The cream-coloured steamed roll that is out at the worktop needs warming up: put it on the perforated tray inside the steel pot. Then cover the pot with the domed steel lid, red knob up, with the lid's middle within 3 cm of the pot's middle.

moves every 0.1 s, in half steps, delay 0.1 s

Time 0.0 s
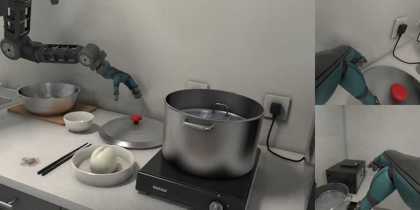C518 R461495411558571540580459456096t515488623i521606624m504606625r487607622e341521375 L478591552538581456428497431096t515512623i521394624m504394625r487393622e354554586

hold
L498490488e505498509
L494478467e512498516
L491474450504506499500e515500512
L490480442508516497500
L489490434515526496500
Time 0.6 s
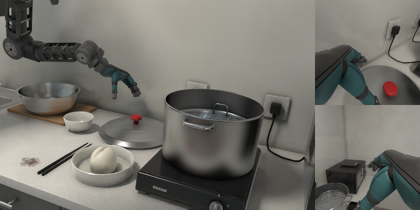C518 R461495411558571540580459456096t515488623i521606624m504606625r487607622e341521375 L476588546538582457426499433096t515512623i521394624m504394625r487393622e356553588

L488494428517530492500
L487496416517532492500e522504501
L483498403517532494500e529508496
L482498397517534494500
L482498393517534492500
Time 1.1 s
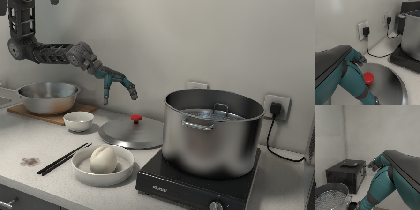C518 R461495411558571540580459456096t515488623i521606624m504606625r487607622e341521375 L472587525532586460411512455096t515512623i521394624m504394625r487393622e361555588

L482500393517532492500
L480500392517532494500e540518469
L480500394517532494500e544516470
L482500395517534492500e547514466
L482500395517532492500e546514460
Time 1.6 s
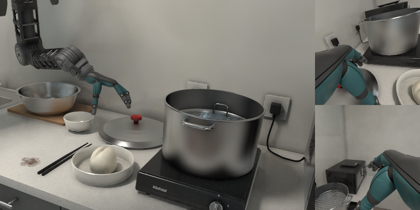C518 R461495411558571540580459456096t515488623i521606624m504606625r487607622e341521375 L467587498527590466404522484096t515512623i521394624m504394625r487393622e370559581

L480500394517532494500
L481500401517530494500
L482500407515530494500e548506458
L485500419513526496500e560500472
L489500434511520495500e558498477
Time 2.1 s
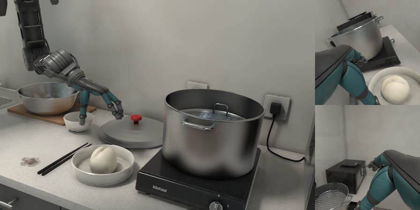C518 R461495411558571540580459456096t515488623i521606624m504606625r487607622e341521375 L463587473524593473405528513096t515512623i521394624m504394625r487393622e381562570

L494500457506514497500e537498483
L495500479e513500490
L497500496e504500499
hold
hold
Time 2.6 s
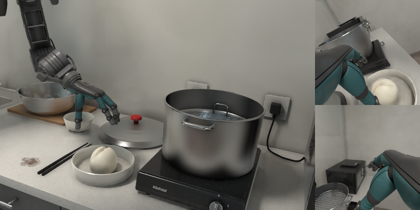C518 R461495411558571540580459456096t515488623i521606624m504606625r487607622e341521375 L461587466523594475407529522096t515512623i521394624m504394625r487393622e389562566

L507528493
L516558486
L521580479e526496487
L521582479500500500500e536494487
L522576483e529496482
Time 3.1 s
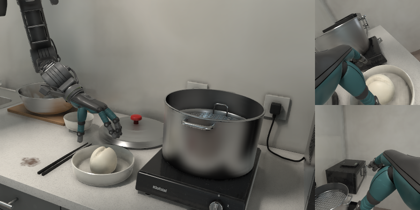C518 R461495410558571540580459456096t515488623i521606624m504606625r487607622e341521375 L464599463523594475407529522096t515512623i521394624m504394625r487393622e391562564

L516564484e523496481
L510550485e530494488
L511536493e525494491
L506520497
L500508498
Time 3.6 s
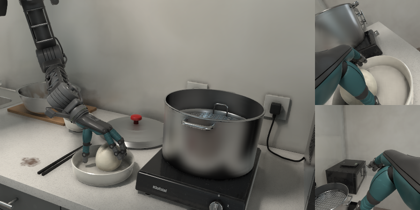C518 R461495411558571540580459456096t515488623i521606624m504606625r487607622e341521375 L468612460523594475407529522096t515512623i521394624m504394625r487393622e398560561

hold
hold
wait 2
L503500510502506498500
L508500519505512495500
L510500528507518495500
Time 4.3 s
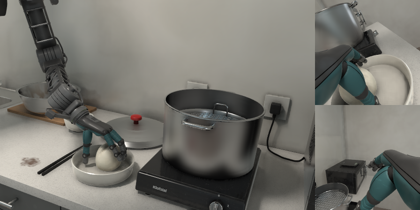C518 R461495410558571540580459456096t515488623i521606624m504606625r487607622e341521375 L468613461523594475408529525096t515512623i521394624m504394625r487393622e399560561

L509500525507518495500
L507500523505516495500
L506502517503512496500
L503500510502506498500
hold
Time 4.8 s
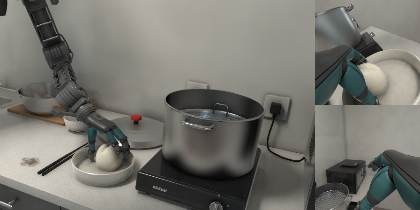C518 R461495411558571540580460456096t515488623i521606624m504606625r487607622e341521375 L470613466524594476413532538096t515512623i521394624m504394625r487393622e403558569

hold
hold
hold
Lt500489501i500511501m500512500r500512500
hold
Lt500487501i500513500m500512500r500511500
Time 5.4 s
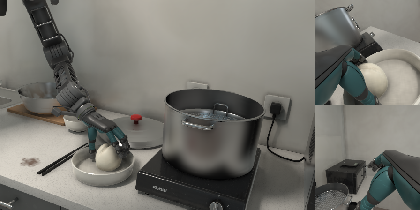C518 R461495411558571540580459456096t515488623i521606624m504606625r487607622e341521375 L470613466524594477413532538090t515506624i521402626m504401625r488400622e403558570

Lt500488500i500511500m500512500r500512500
Lt500488500i500512500m500512500r500512500
Lt500499500i500501500m500501500r500507500
Lt500493500i500504500m500501500r500505500
Lt500486500i500508500m500503500r500504500
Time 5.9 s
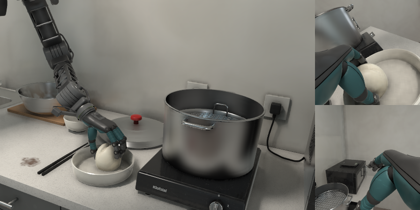C518 R461495411558571540580459456096t515488623i521606624m504606625r487607622e341521375 L470613466524594477413532538067t515495625i521413625m504412626r488416622e403558570

Lt500483499i500510499m500506499
Lt501485498i500509499m500505499r500504500
L500492500t501486498i500509499m500506499r500505500
L500474500t501487499i500509500m500507500r500506500
L500452500t500490499i500508500r500506500
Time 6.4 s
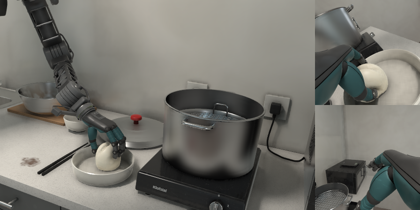C518 R461495411558571540580460456096t515488623i521606624m504606625r487607622e341521375 L470612466524594477413531538050t516484624i521421625m504418625r487420622e403558570

L502430500t500493499i500506500r500506500
L502418500t500494500e522490517
L502414500t500495500i500504500e526488516
L500422500t500495500i500503500m500502500
L500430498t500494500m500501500r500503499
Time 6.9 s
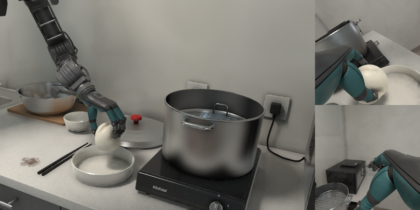C518 R461495411558571540580459456096t515488623i521606624m504606625r487607622e341521375 L470594467524594477413532538051t516488625i521422626m504421625r487425622e407556573

L500450498t499495500i500502500
L500474500
hold
Lt500494499
hold
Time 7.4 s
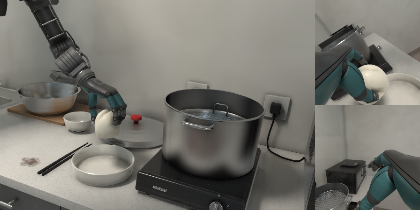C518 R461495411558571540580460456096t515488623i521606624m504606625r487607622e341521375 L470585466524594477413531538054t515490625i521422626m504421625r487425622e409555574

hold
hold
L508470499
L514436498500498500500
L524404499500496500500e534486486
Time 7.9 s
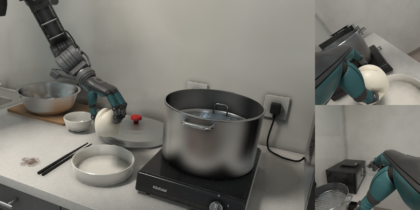C518 R461495411558571540580460456096t515488623i521606624m504606625r487607622e341521375 L471582466524594477413532538055t516491624i521422626m504421625r487425622e409555574

L526394500500494500500e541484479
L536386499500494500500e546482472
L545388496500494500500e549480462
L563398494500492500500e554474459
L579414495500492498500
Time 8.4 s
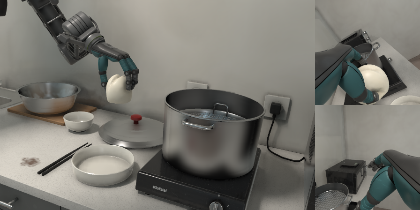C518 R461495411558571540580459456096t515488623i521606624m504606625r487607622e341521375 L480555466525594478411532533055t516491624i521422626m504421625r487425622e419551568

L598436495500490498500
L608456494498488498500
L614476491498488498500
L616490491499490496500
L620498492499490496500e537462463
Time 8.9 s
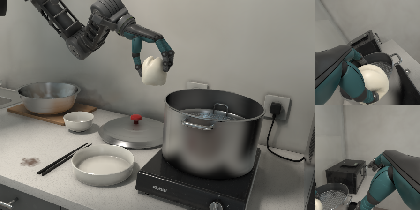C518 R461495411558571540580459456096t515488623i521606624m504606625r487607622e341521375 L505543464528594480409533525055t516491624i521422626m504421625r487425622e431543557

L620502494497490496500e538458461
L618510494497488496500e534458456
L614524493497488496500
L600550493499490496500
L579574495
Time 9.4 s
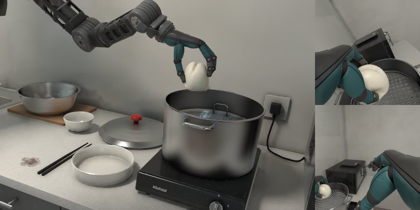C518 R461495411558571540580459456096t515488623i521606624m504606625r487607622e341521375 L535546462532593481408535516055t516491624i521422626m504421625r487425622e440533546

L549590498
L526592500
L512584500
L504572499
L502554500
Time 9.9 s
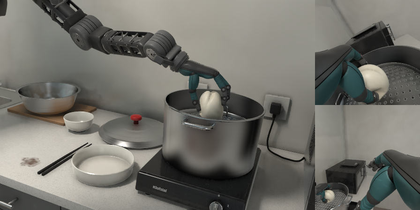C518 R461495411558571540580460456096t515488623i521606624m504606625r487607622e341521375 L545567462533592481408536514055t516491624i521422626m504421625r487425622e440530538

L502540500
L502520500
hold
hold
L500500500t499494500i500502500r500502500
Lt499498500i500497500m500496500r500496501
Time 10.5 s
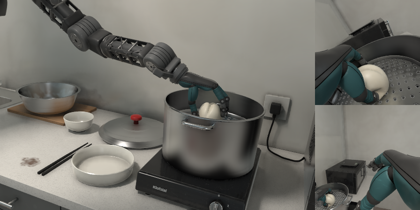C518 R461495411558571540580459456096t515488623i521606624m504606625r487607622e341521375 L545573462534592481408536514055t516491624i521421626m504421625r487425622e439531536

Lt499507500i500488500m500487500r500485501
Lt500512500i500483500m500483500r500481500
Lt500511500i500485499m500486500r500482499
Li500492499r500490499
Lt500502500m500498500
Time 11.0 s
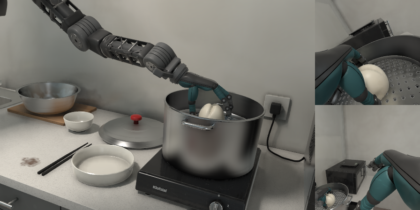C518 R461495411558571540580459456096t515488623i521606624m504606625r487607622e341521375 L545573462534592481408536514087t515504624i521403626m504403626r487403622e439531536

hold
Lt500499500i500501500
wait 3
L496476503
L491450505
L489420509e510500532
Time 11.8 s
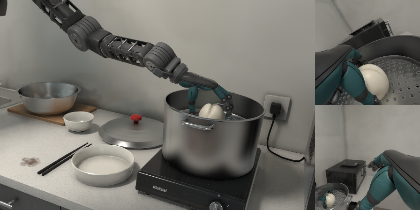C518 R461495411558571540580459456096t515488623i521606624m504606625r487607622e341521375 L545572462534592481408536514087t515504624i521402625m504402626r487401622e439531536

L485406510e512498534
L475396519e511500540
L466404528500498502500e504504543
L453426546498488502500
L445452561497478504500
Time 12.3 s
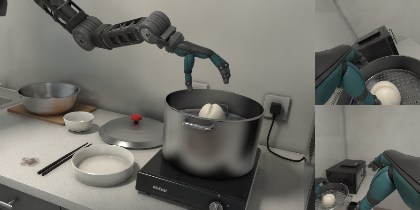C518 R461495411558571540580459456096t515488623i521606624m504606625r487607622e341521375 L539549466534592481408537514088t515504624i521402625m504402626r487401622e441532546

L435480576495472505500
L430498583495470505500
L430508587496468503500
L430512587496468503500
L430516585495470505500e456532555
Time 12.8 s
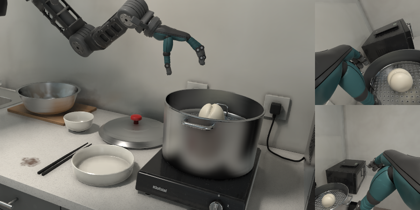C518 R461495411558571540580460456096t515488623i521606624m504606625r487607622e341521375 L524543484535592485406534491088t515504624i521402625m504402626r487401622e433541559

L430522585495468505500e454530554
L430534583497468506500
L431546579495468505500
L436558574495468505500
L440568569495466505500
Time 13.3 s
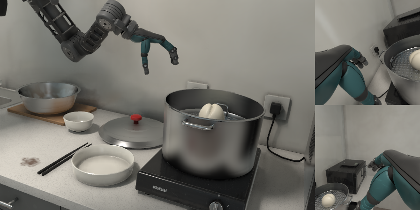C518 R461495411558571540580460456096t515488623i521606624m504606625r487607622e341521375 L506550505535593490411530466088t515504624i521402625m504402626r487401622e421549572

L443578563497466506500e437522532
L446584559497468506500e437518532
L448584556496470503500e438516528
L448582554496470503500e436516524
L451578550496472503500e441512518
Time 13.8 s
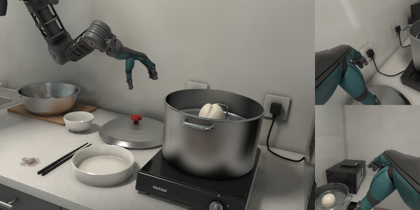C518 R461495411558571540580460456096t515488623i521606624m504606625r487607622e341521375 L492568521534594495423525441088t515504624i521402625m504402626r487401622e404555580

L455570546497474504500e448508515
L462560539497478504500
L470548530498482502500
L483528518
L493510507
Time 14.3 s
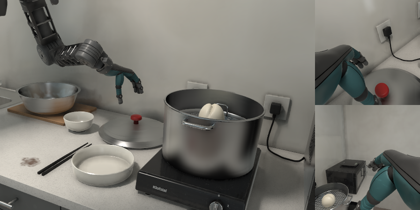C518 R461495411558571540580460456096t515488623i521606624m504606625r487607622e341521375 L481585532532595499436521426088t515504624i521402625m504402626r487401622e392557584

hold
hold
L500500500500500502500
hold
hold
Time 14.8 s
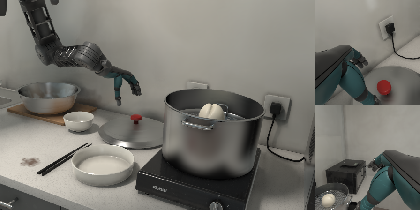C518 R461495411558571540580460456096t515488623i521606624m504606625r487607622e341521375 L480586533531595499437520425088t515504624i521402625m504402626r487401622e391557584

L508524499t500488500i500512500m500511500r500511500
L516550498
L522568499t500490500i500511500m500511500r500511500
L522568499t500499500i500501500m500501500r500506500e510502489
L520564501t500493500i500504500m500503499e511502491
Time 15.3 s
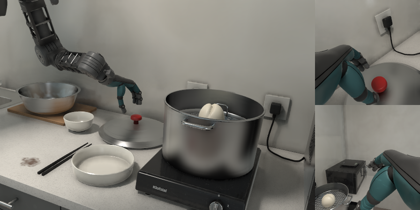C518 R461495411558571540580459456096t515488623i521606624m504606625r487607622e341521375 L484598533531595500437520425063t515493625i521415625m504414626r487415622e391558582

L518554500t500499500i500501500m500501500
L514542500t500494500i500504500m500503500
L508530499t500499500i500501500m500501500
L504516501t500493500i500504500m500502500
L502506500t500502500i500499500m500501500
